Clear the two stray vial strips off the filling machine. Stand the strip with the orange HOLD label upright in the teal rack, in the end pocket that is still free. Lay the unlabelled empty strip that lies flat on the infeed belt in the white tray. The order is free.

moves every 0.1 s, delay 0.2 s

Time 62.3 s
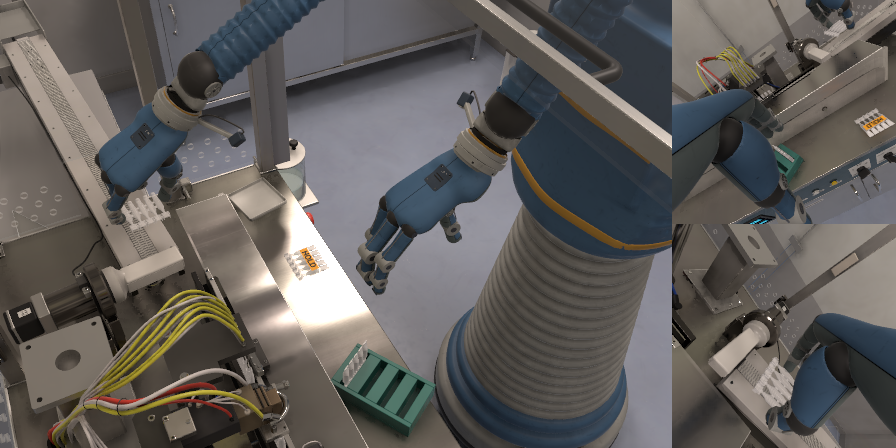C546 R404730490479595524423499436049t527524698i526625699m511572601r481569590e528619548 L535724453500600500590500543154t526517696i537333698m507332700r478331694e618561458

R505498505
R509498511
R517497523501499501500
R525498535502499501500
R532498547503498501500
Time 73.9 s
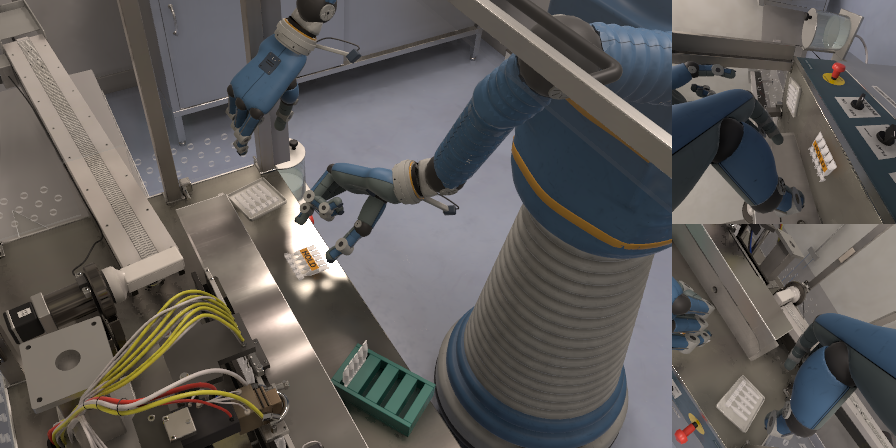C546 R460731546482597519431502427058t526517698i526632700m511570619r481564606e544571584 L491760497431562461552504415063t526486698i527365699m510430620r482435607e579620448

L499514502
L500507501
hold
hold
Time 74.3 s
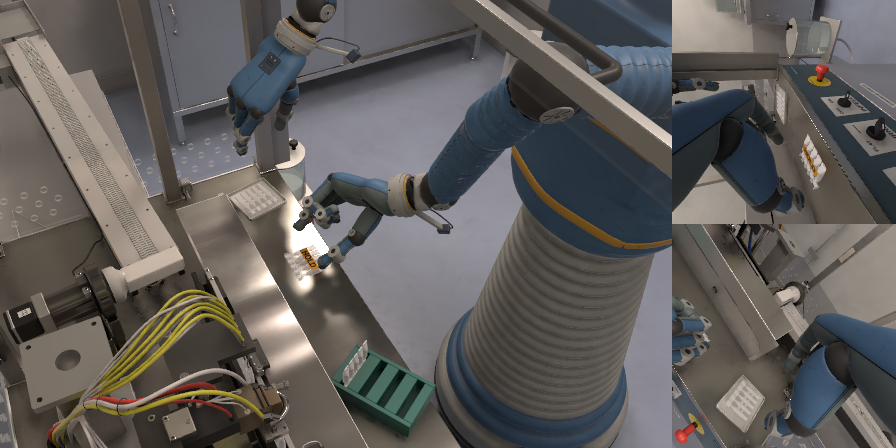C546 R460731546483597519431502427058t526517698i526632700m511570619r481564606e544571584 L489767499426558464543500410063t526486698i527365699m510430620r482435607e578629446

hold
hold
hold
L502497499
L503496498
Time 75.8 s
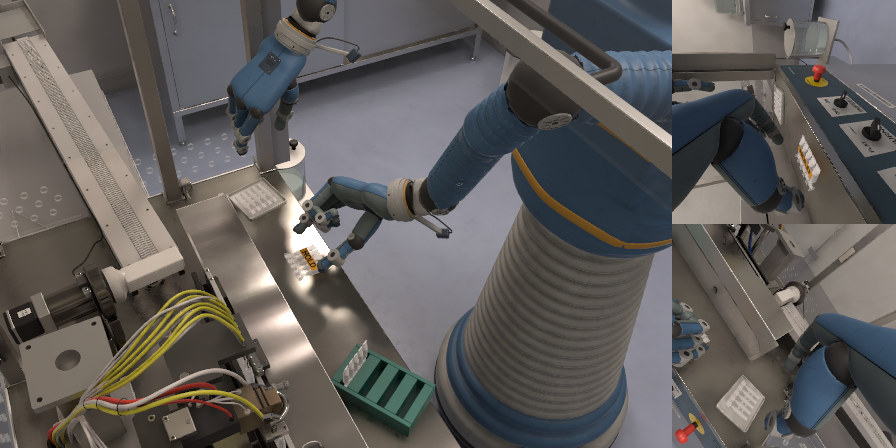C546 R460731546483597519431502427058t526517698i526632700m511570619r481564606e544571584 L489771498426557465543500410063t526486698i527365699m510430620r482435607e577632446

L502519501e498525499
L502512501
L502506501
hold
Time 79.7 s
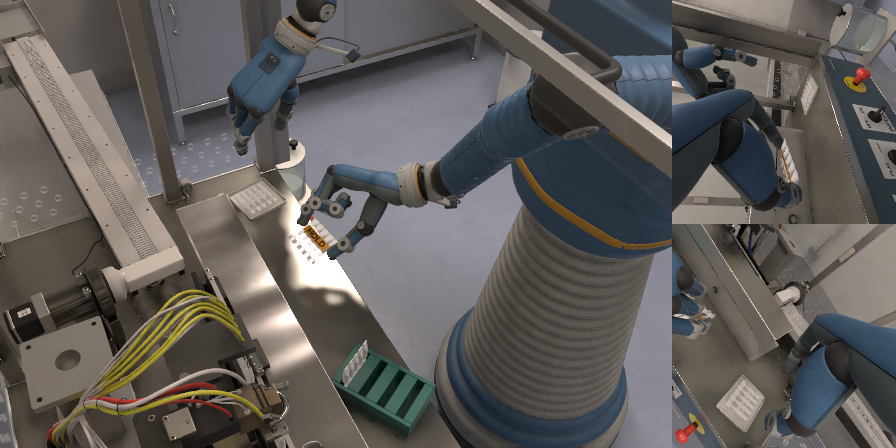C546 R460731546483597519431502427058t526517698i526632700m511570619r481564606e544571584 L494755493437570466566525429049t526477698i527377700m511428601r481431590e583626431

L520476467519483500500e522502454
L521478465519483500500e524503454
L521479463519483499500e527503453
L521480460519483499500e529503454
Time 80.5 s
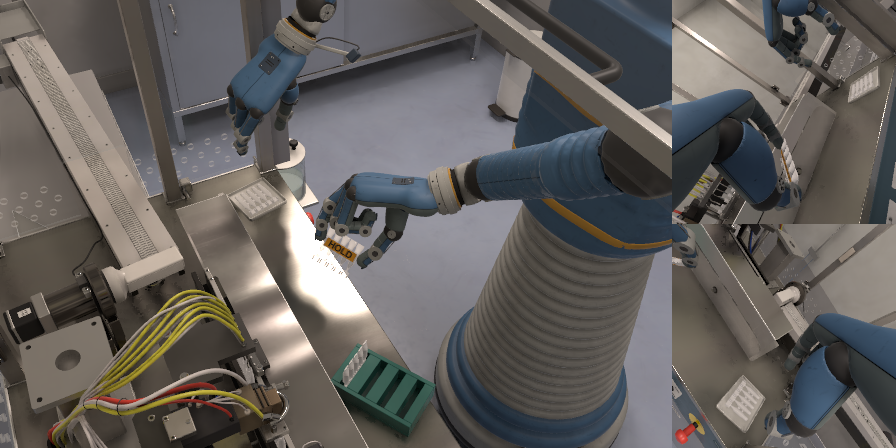C546 R460731546483597519431502427058t526517698i526632700m511570619r481564606e544571584 L505743473449583478585544471049t526477698i527377700m511428601r481431590e597626404

L524488451519483499500e543507456
L525489451519482498500e546508457
L526490451519482498500
L526491450519483498500
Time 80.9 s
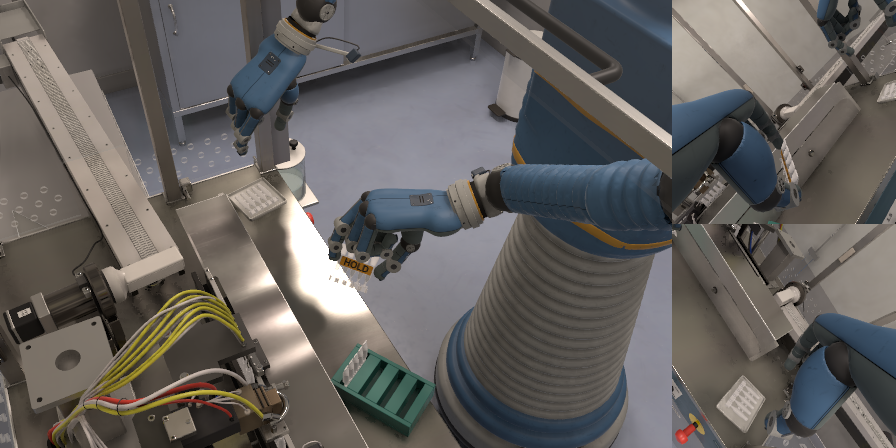C546 R460731546483597519431502427058t526517698i526632700m511570619r481564606e544571585 L513739458454588488589546497049t526477698i526377700m511428601r481431590e610627389

L526493449518483499500
L525496451519483499500e552511467
L525500453519482499500e549513471
L524502455519482499500e548516474
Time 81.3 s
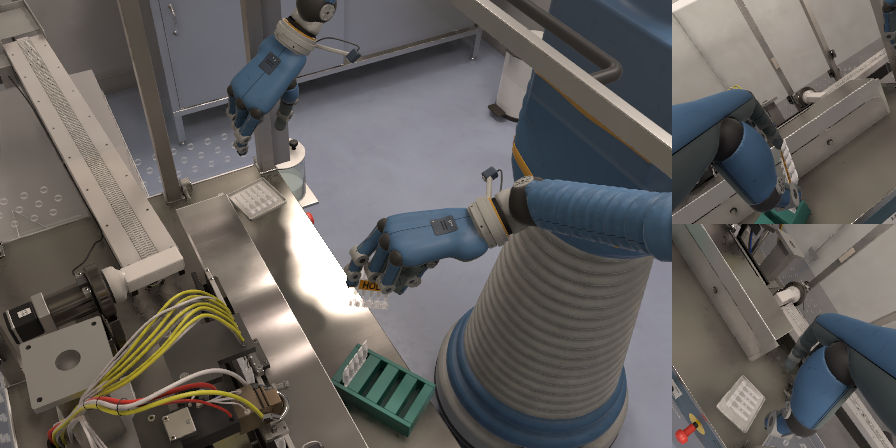C546 R460731546483597519431502427058t526517698i526632700m511570619r481564606e544571585 L521737441457590500587542526049t525477698i526377700m511428601r481431590e631630373

L522503457519483499500e546515478
L519505458518483499500e544514480
R501499501 L518507458519483498500
L517508461519483498500
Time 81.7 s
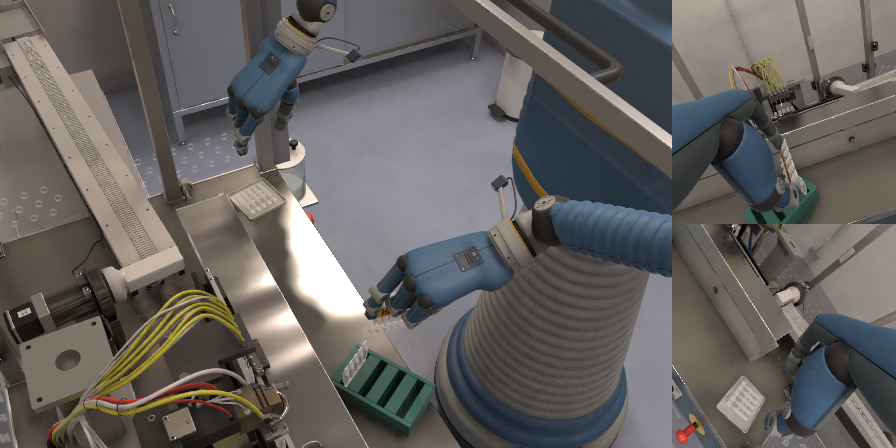C546 R460731546483597519431502427058t526517698i526632700m511570619r481564606e544571585 L527738430457590510581533548049t525477698i526377700m511428601r481431590e643634366

L517509463519483499500
L516512466518483499500
L515516467517483499500
L513522469516484499500
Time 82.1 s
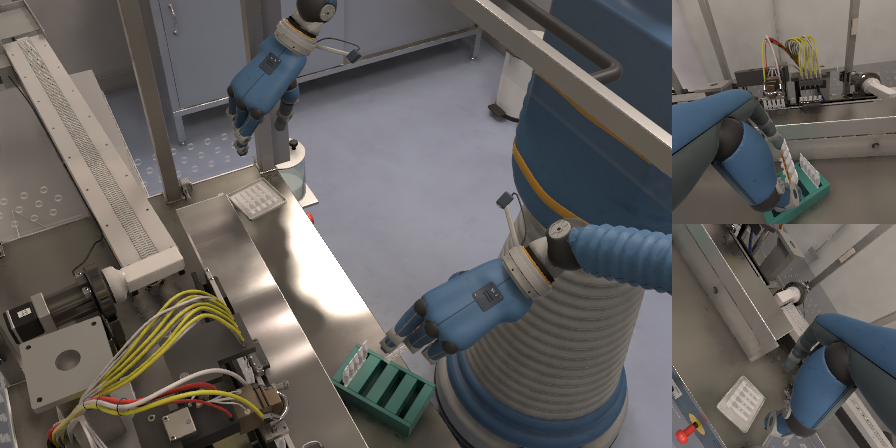C546 R460731546483597519431502427058t526517698i526632700m511570619r481564606e544572585 L532741418456587522571519568049t525477698i526377700m511428601r481431590e657638361

L512529472514486499500e516521495
L509533477510490499500
L506534482506493499500
L503527489503496500500
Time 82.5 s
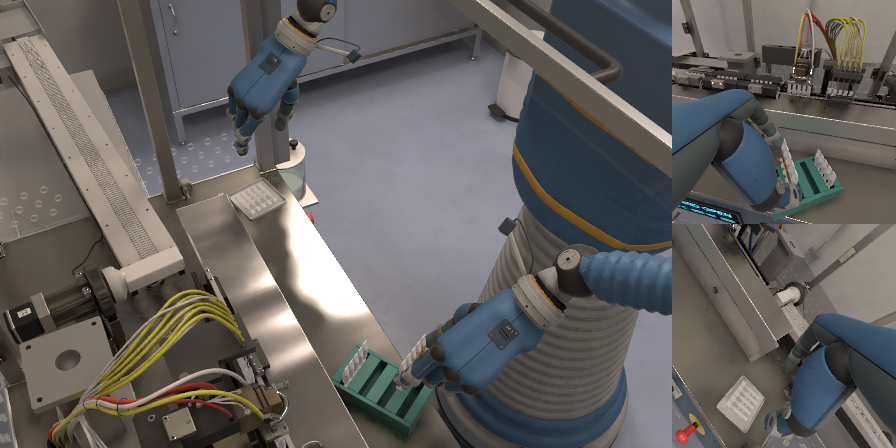C546 R461731546483597519431502427058t526517698i526632700m511570619r481564606e544572585 L536748408453583530559504581049t525477698i526377700m511428601r481431590e666643358

L501518494
hold
L500503501
hold
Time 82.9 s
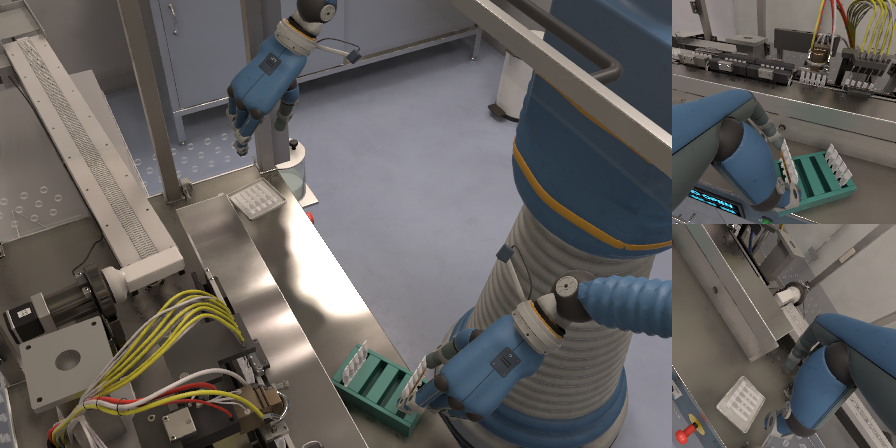C546 R460731545482597519431502427058t526517698i526632700m511570619r481564606e544572584 L536757404452582531555500584049t525477698i526377700m511428601r481431590e667648358

hold
L501498501
L501498501500500500500
R501499501
hold
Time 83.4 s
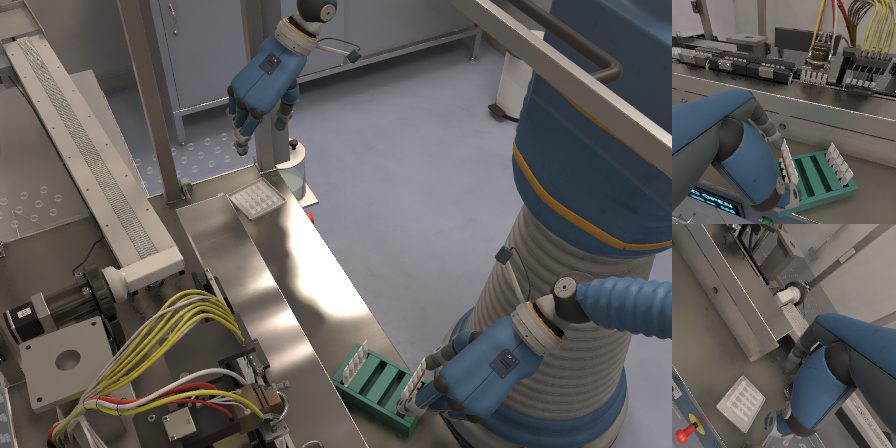C546 R460731545483597519431502427058t526517698i526632700m511570619r481564606e544571584 L536758404452582531555500584049t525477698i526377700m511428601r481431590e666649358

L501499502
L501501502
L500503503500501500500
L500506502
L500507502
L500506501
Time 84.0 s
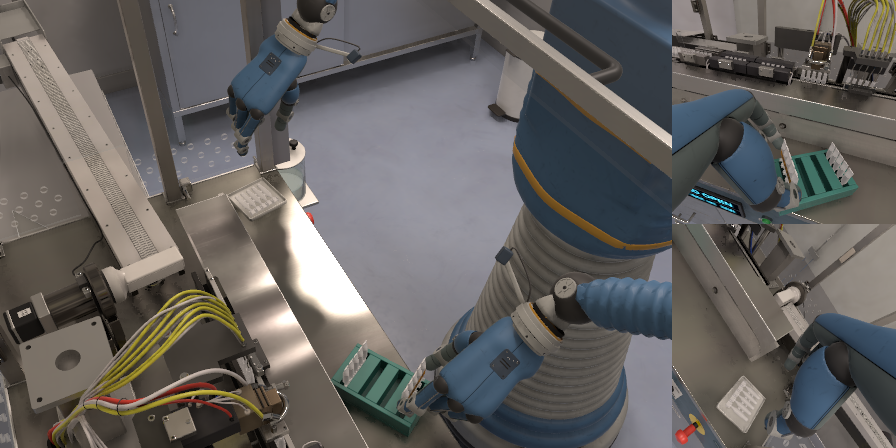C546 R461731545483597519431502427058t526517698i526632700m511570619r481564606e544572584 L536758404452582531555500584049t525477698i526377700m511428601r481431590e666649358

hold
L501501501
hold
hold
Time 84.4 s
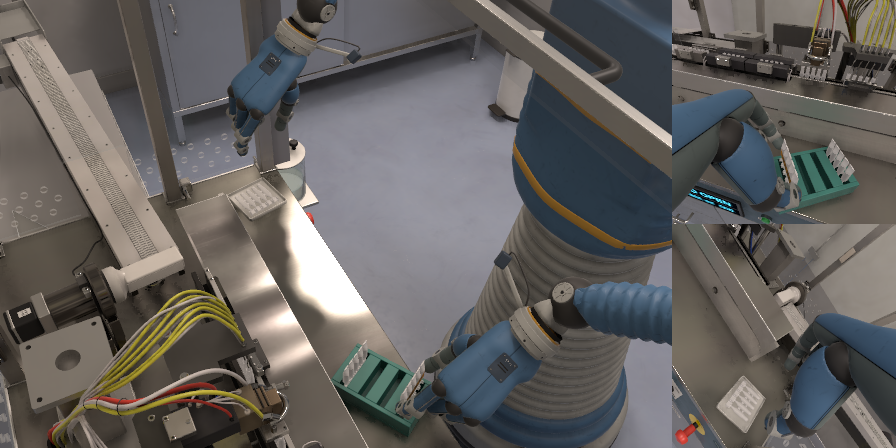C546 R461731545483597519431502427058t526517698i526632700m511570619r481564606e544572584 L536761404453582532555500583049t525477698i526377700m511428601r481431590e665650358

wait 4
L500498503
hold
hold
hold
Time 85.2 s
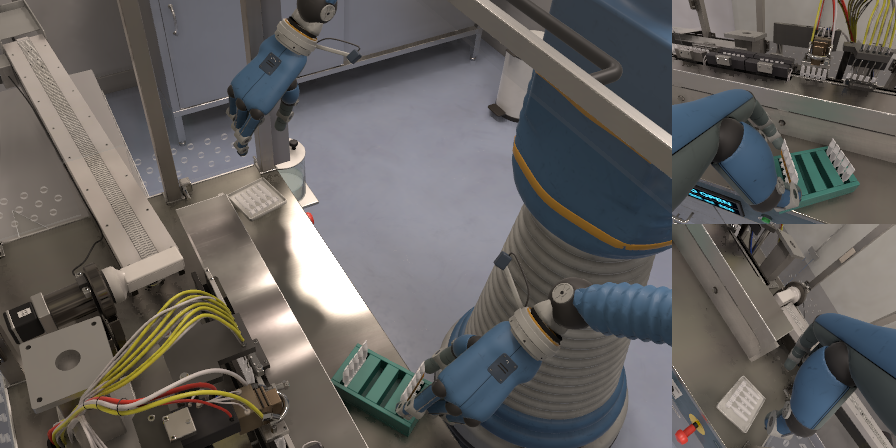C546 R461731545483597519431502427058t526517698i526632700m511570619r481564606e544572584 L536761404452582532555500583049t525477698i526377700m511428601r481431590e665650358

hold
L501501501t499486499
L501503501
L502508500
L502511500
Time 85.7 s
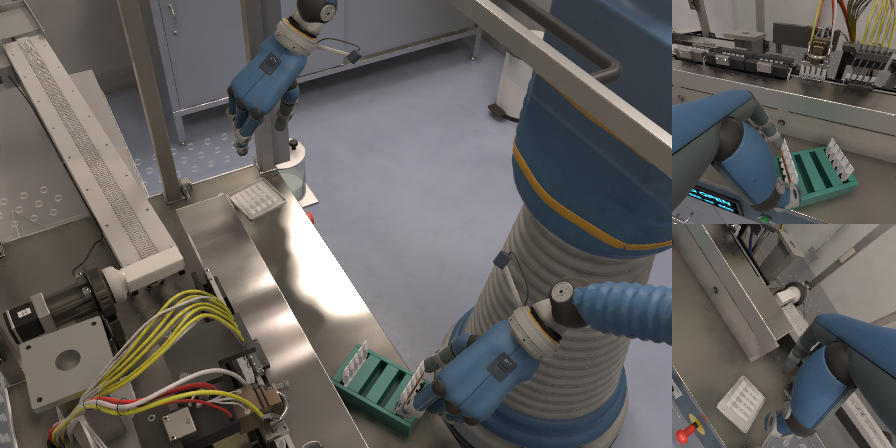C546 R461731545483597519431502427058t526517698i526632700m511570619r481564606e544572584 L536761405453582531555500583049t525477698i526377700m511428601r481431590e665651358

L502513500
L502512500t502485499
L501509501
L500506501
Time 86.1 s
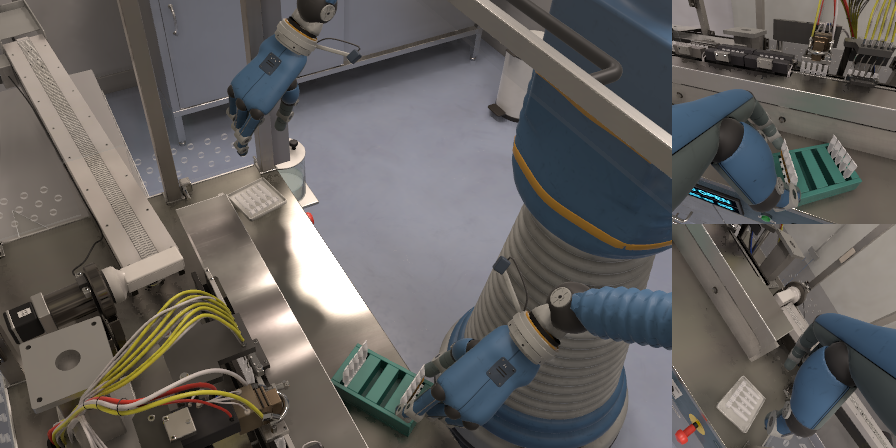C546 R461731545483597519431502427058t526517698i526632700m511570619r481564606e544572584 L536765404453582532556500583049t524477698i526377699m511428601r481431590e664652358

hold
hold
hold
hold
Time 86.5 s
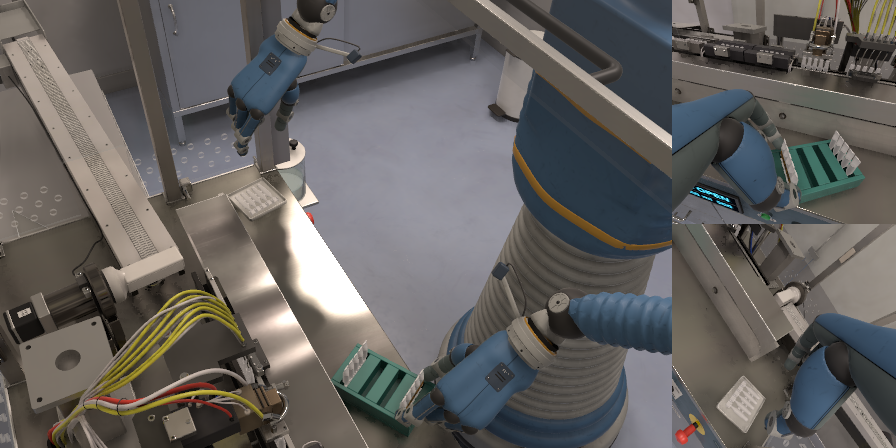C546 R461731545483597519431502427058t526517698i526632700m511570619r481564606e544572584 L536768404452582532555500583049t524477698i526377699m511428601r481431590e663654359

L501499501t501493500i501507500
Lt499500500i500501500
Lt500501500i500499500
L501498501t500502500i500497500e497504501
L501495501t500503500i500496500
L502490502t500507500i500492500m500501504r500502504
L503482502t501504500m500501509r500503509
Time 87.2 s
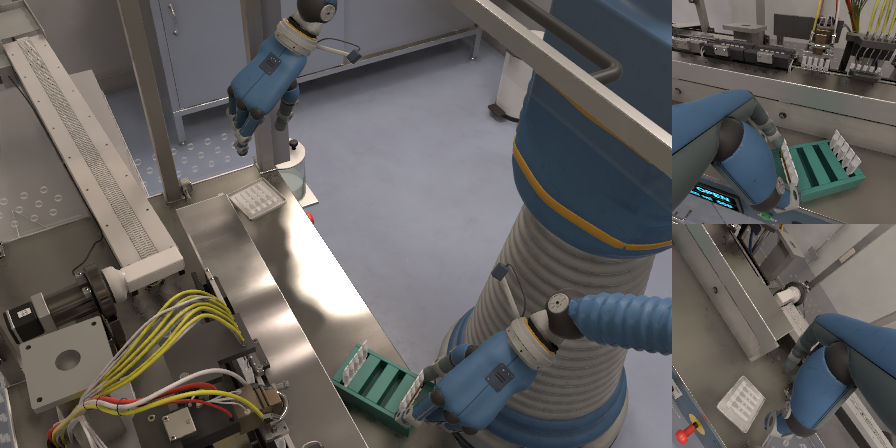C546 R461731545483597519431502427058t526517698i526632700m511570619r481564606e544572584 L536768404453582531555500583053t524480698i526374700m511428601r481431590e663654359

L503474502m500500509r500504510
L504465502t501499500m500500510r500501509
L505456503t501499500m499500509r500500507
L508447504r500500505e517475498
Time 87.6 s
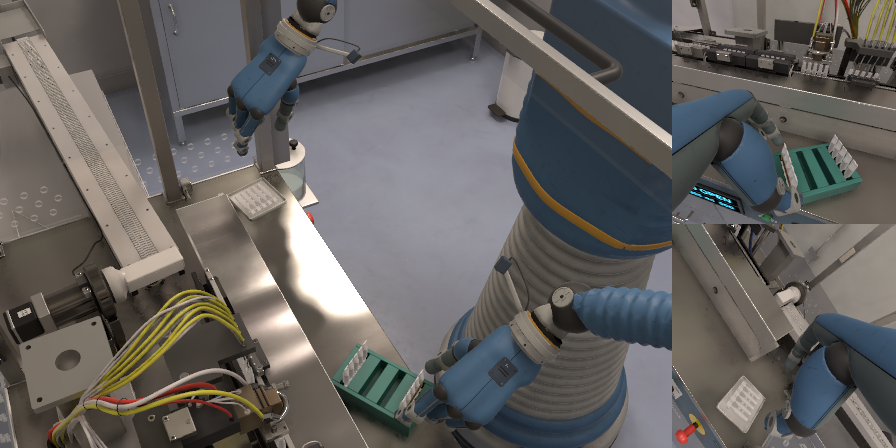C546 R461731545483597519431502427058t526517698i526632700m511570619r481564606e544572584 L537761404452582531555500583060t525484698i526367700m511429612r482436601e666651358

L510441506m500500503
L512442508
L511447509m500500501
L509459509
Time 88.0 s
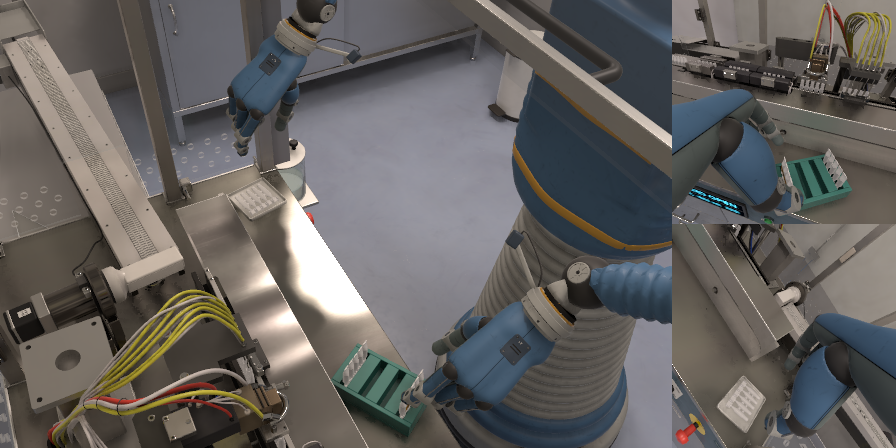C546 R461731545483597519431502427058t526517698i526632700m511570619r481564606e544572585 L539747405452582531555500584059t526484698i526367700m511430619r482436606e671645357

L507471506
L505484504
L503492503500501500500r500500501
L501496502
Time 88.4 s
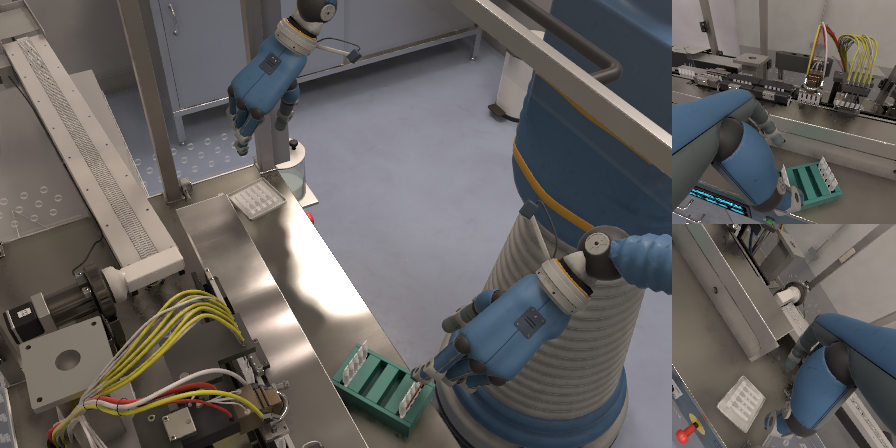C546 R461731545483597519431502427058t526517698i526632700m511570619r481564606e544572585 L542734407452582531555500584059t526484698i526367700m510430619r482436606e678638357

hold
hold
hold
hold
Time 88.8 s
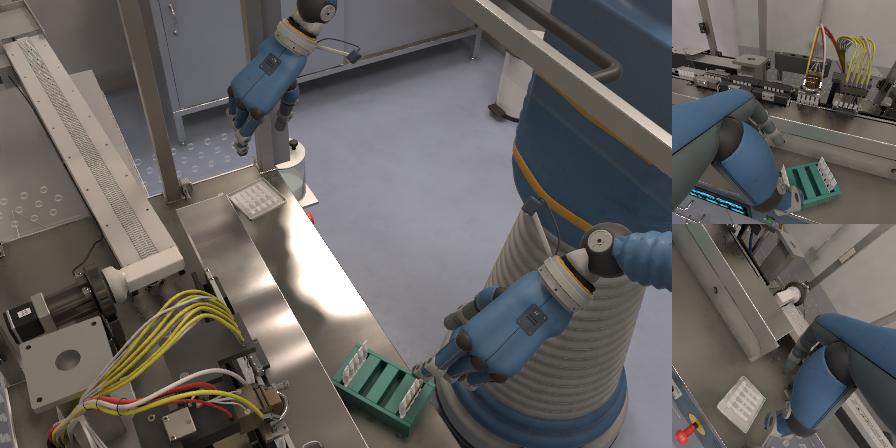C546 R461731545483597519431502427058t526517698i526632700m511570619r481564606e544572585 L543733407452582531556500583059t526484698i526367700m510430619r482436607e678638357

hold
hold
hold
hold
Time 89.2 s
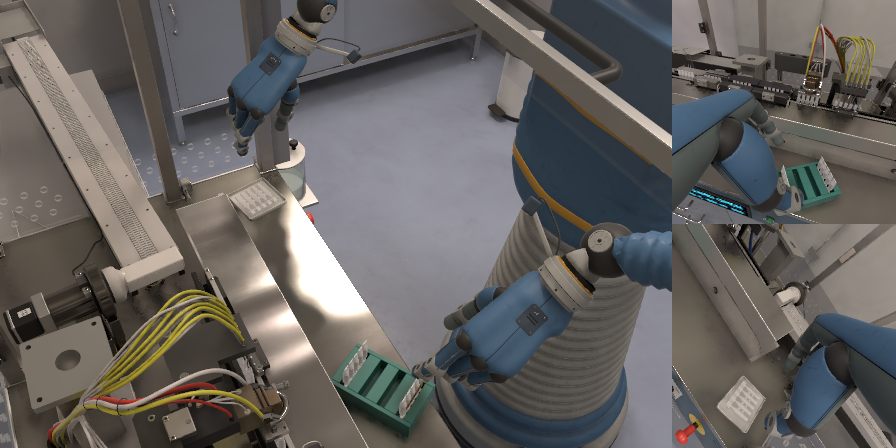C546 R461731545483597519431502427058t526517698i526632700m511570619r481564606e544572584 L543733407452582531556500583059t526484698i526367700m510430619r482436607e679638357

hold
hold
hold
hold
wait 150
done
